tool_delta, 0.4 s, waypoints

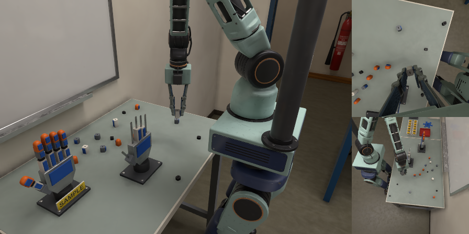R 12 488 946, 0 100 0, 100 0 -5, 21. Base. Camera 644, 0 48 88, 100 -1 0

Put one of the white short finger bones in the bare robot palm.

R402408410501499546479 B500500500
